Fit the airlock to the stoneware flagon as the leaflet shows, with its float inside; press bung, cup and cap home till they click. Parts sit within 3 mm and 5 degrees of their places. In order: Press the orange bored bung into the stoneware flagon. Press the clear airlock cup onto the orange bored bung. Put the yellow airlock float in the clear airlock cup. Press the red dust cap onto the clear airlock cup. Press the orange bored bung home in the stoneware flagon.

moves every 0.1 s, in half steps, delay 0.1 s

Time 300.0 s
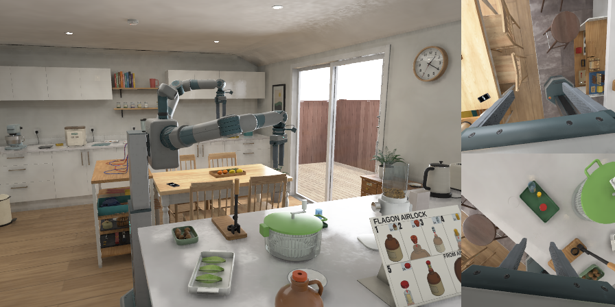C509 R568590675500600500445500416061e501528620 L485537868499600500537500407128e399475876

B539500499
B536500499
B532500499
B527500500
B522500500
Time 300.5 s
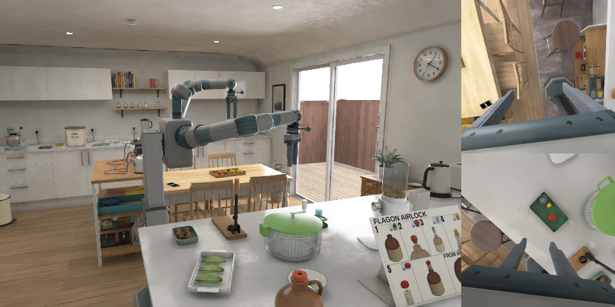C509 R587590681500600500445500416061e520529627 L505537875499600500536500407128e419475884

B518500500
B513500500
B508500500
hold
hold
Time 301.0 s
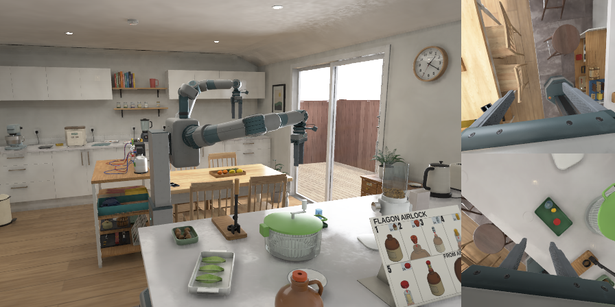C509 R595590685500600500445500416061e528529630 L513537878499600500536500407128e427475887

hold
R510520485
R527546470
R542574452500498500500
R548586443
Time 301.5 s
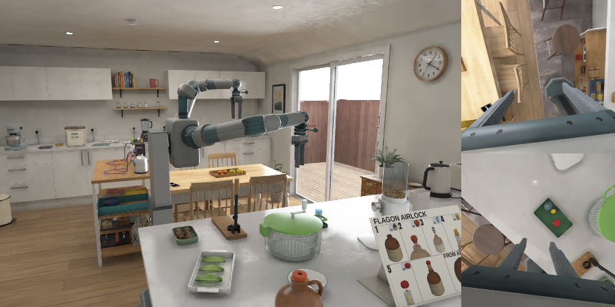C509 R597593682500600500445500416061e529530630 L512536878500600500536500407128e428475887

R548592437500498500500
R548594437498498499500
R547596439499496497500e524532520
R548598443499496497500
R546602447
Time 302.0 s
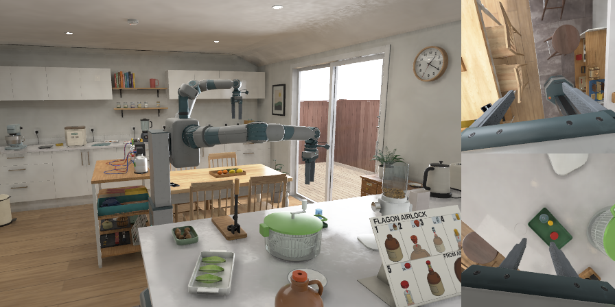C509 R608614669499600500447500415061e532538632 L513536878500600500536500407128e428475887

R541602454499498497500
R529592464
R518574477
R507544488
R501518496
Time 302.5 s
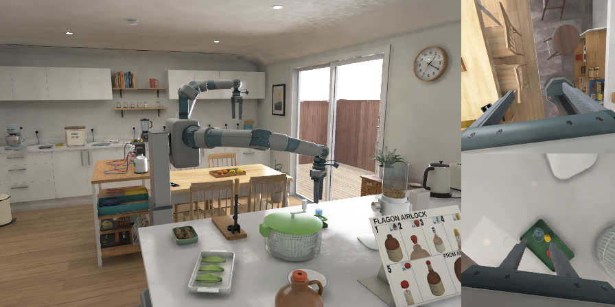C509 R617636659499600500448500415061e537547637 L513537878500600500536500407128e428476887

hold
hold
hold
hold
hold
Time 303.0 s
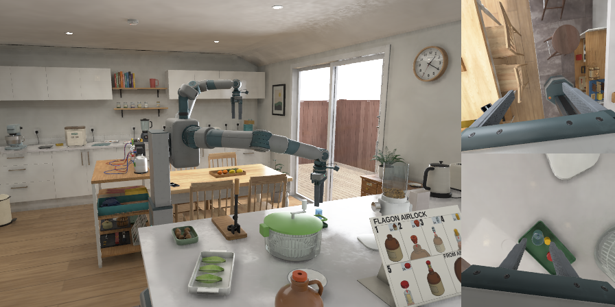C509 R618639658500600500448500415061e537548637 L513537878500600500536500407128e428476887

hold
R499496502
hold
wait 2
R497518501
R500540500500498500500
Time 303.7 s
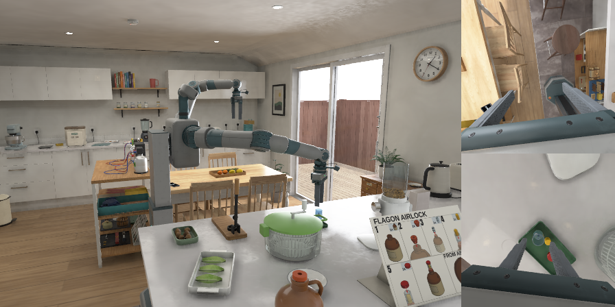C509 R618638658500600500448500415061e538549638 L513537878500600500536500407128e428476887

R500556500
R500560500
R496554500e514524518
R496546500
R496528500
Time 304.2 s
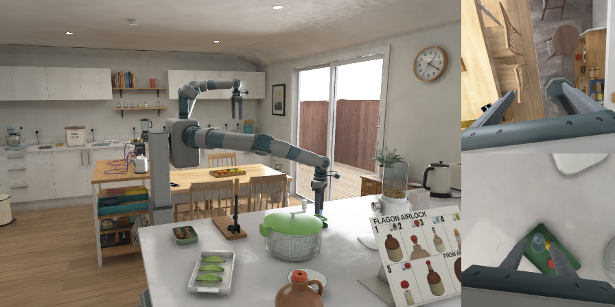C509 R618650658500600500449500414061e540554641 L513537878500600500536500407128e428476887

hold
hold
hold
R497496501500500500468
hold
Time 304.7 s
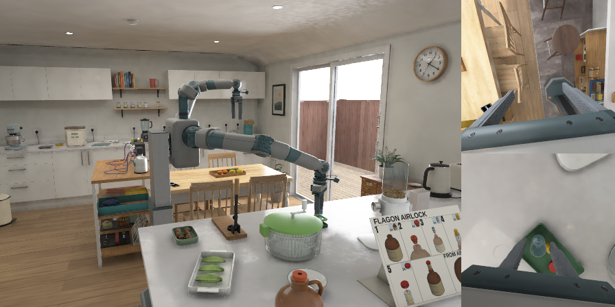C509 R618654658500600500449500414060e540555641 L513536878500600500536500407128e428476887

hold
hold
R497484501
R496462500500500500492
R494438504
R490420509500502500500
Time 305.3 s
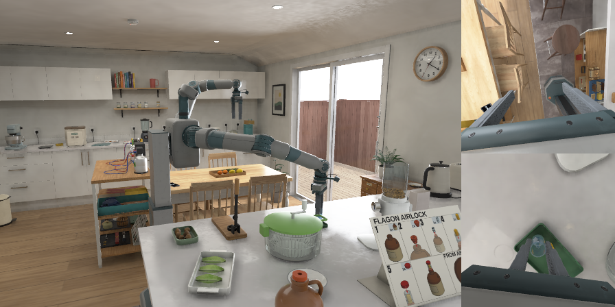C509 R618652658500600500449500414037e540554641 L513537878500600500536500407128e428476887

R484410520
R476400534
R469394546e488452487
R463392552e487450489
R459394555499502502500e487452491
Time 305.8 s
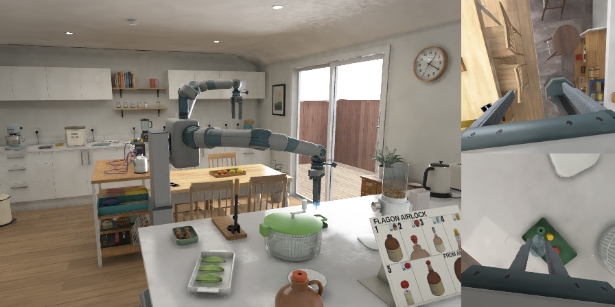C509 R615632663500600500448500415037e536545636 L513536878499600500536500407128e428476887

R459396557e491458496
R459396557501502503500e492460499
R461396558
R460398560
R459398561500502500500
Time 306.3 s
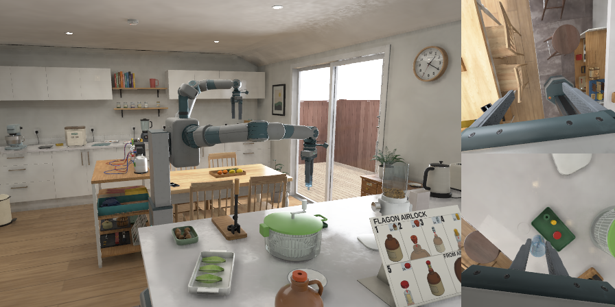C509 R607609676500600500447500415037e533535633 L513537878499600500536500407128e428475887

R461408556
R467424547
R476448534
R486472518
hold
